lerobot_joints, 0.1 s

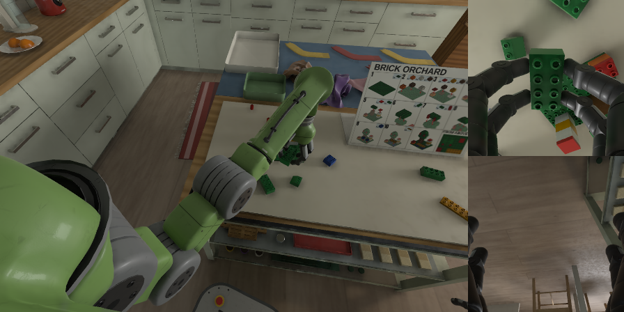R joints 52 -17 46 88 124 134 69, 307 -528 823, 3 -21 -98, 99 12 0, 126, tips 18 -74 147, 18 74 147, -18 74 147, -18 -74 147. L joints -18 17 78 16 60 -147 -27, 563 33 972, -2 -1 -100, 26 97 -1, 27, tips 19 21 146, 18 -21 146, -18 -21 146, -18 22 146. Torso joints 671. Base. Head 24 52. Camera 102 28 1511, 56 25 -79, 40 -92 0
{"right_j1.pos": 52.0, "right_j2.pos": -17.0, "right_j3.pos": 45.9, "right_j4.pos": 87.6, "right_j5.pos": 124.0, "right_j6.pos": 134.3, "right_j7.pos": 68.8, "right_grip.pos": 100, "right_thumb_x.pos": 18.4, "right_thumb_y.pos": -73.9, "right_thumb_z.pos": 146.7, "right_index_x.pos": 18.4, "right_index_y.pos": 73.7, "right_index_z.pos": 146.7, "right_middle_x.pos": -18.4, "right_middle_y.pos": 73.7, "right_middle_z.pos": 146.7, "right_ring_x.pos": -18.4, "right_ring_y.pos": -73.7, "right_ring_z.pos": 146.7, "left_j1.pos": -18.5, "left_j2.pos": 17.3, "left_j3.pos": 77.7, "left_j4.pos": 16.4, "left_j5.pos": 59.9, "left_j6.pos": -146.8, "left_j7.pos": -26.9, "left_grip.pos": 21, "left_thumb_x.pos": 18.6, "left_thumb_y.pos": 21.5, "left_thumb_z.pos": 146.2, "left_index_x.pos": 18.4, "left_index_y.pos": -21.4, "left_index_z.pos": 145.9, "left_middle_x.pos": -18.4, "left_middle_y.pos": -21.3, "left_middle_z.pos": 145.7, "left_ring_x.pos": -18.4, "left_ring_y.pos": 21.6, "left_ring_z.pos": 145.7, "t1.pos": 671.3, "forward.pos": 0.0, "left.pos": 0.0, "turn_left.pos": 0.0, "pan.pos": 23.5, "tilt.pos": 52.1}

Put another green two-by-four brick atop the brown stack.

{"right_j1.pos": 52.1, "right_j2.pos": -17.2, "right_j3.pos": 46.3, "right_j4.pos": 87.4, "right_j5.pos": 124.0, "right_j6.pos": 134.3, "right_j7.pos": 68.8, "right_grip.pos": 100, "right_thumb_x.pos": 18.4, "right_thumb_y.pos": -73.8, "right_thumb_z.pos": 146.7, "right_index_x.pos": 18.4, "right_index_y.pos": 73.6, "right_index_z.pos": 146.7, "right_middle_x.pos": -18.4, "right_middle_y.pos": 73.6, "right_middle_z.pos": 146.7, "right_ring_x.pos": -18.4, "right_ring_y.pos": -73.6, "right_ring_z.pos": 146.7, "left_j1.pos": -12.7, "left_j2.pos": 30.8, "left_j3.pos": 67.6, "left_j4.pos": 11.8, "left_j5.pos": 57.5, "left_j6.pos": -143.8, "left_j7.pos": -20.1, "left_grip.pos": 10, "left_thumb_x.pos": 18.6, "left_thumb_y.pos": 13.3, "left_thumb_z.pos": 143.6, "left_index_x.pos": 18.4, "left_index_y.pos": -9.2, "left_index_z.pos": 141.9, "left_middle_x.pos": -18.4, "left_middle_y.pos": -9.4, "left_middle_z.pos": 141.8, "left_ring_x.pos": -18.4, "left_ring_y.pos": 9.8, "left_ring_z.pos": 141.8, "t1.pos": 670.8, "forward.pos": 0.1, "left.pos": -0.1, "turn_left.pos": 0.0, "pan.pos": 23.7, "tilt.pos": 52.1}
